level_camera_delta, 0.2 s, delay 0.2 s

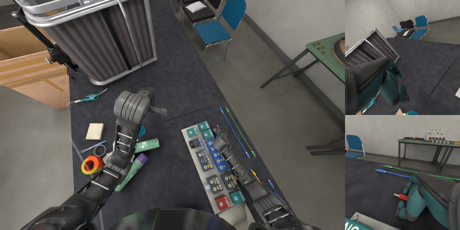R 366 898 236, -16 87 47, 94 -1 33, 12, tips 18 28 106, 18 66 108, 7 43 73, -10 40 66. L -91 476 235, 0 100 0, 0 0 -100, 11, tips 18 -28 106, 18 -65 107, 6 -43 75, -10 -41 66. Base. Head 0 69. Camera 895, 0 93 36, 100 0 0

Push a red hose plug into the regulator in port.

R499503499500500500492t501508497i502493497m500500499r499501498 L500500500500500500501t500501500i500500500m500500500r500500500 B500500500
